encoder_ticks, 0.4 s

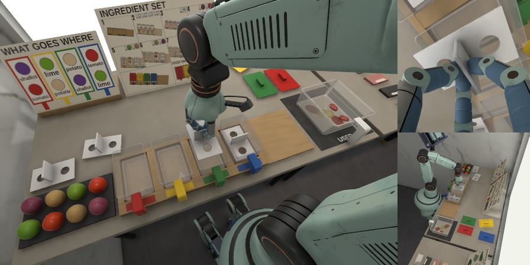R joints -7 -18 127 -1 61 -103, 267 35 124, -1 1 -100, -36 93 1, 0, tips 0 -6 146, 10 6 147, -5 2 146. Torso joints 180. Base. Head -29 57. Camera 39 176 528, 47 -26 -84, -48 -88 0
1965,1846,3490,2038,2743,874,0,0,-6,146,10,6,147,-5,2,146,180,0,0,2048,1722,2701

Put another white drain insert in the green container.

1979,1876,3573,2038,2635,861,37,0,19,128,-23,-13,118,24,-14,119,180,0,0,2048,1722,2700
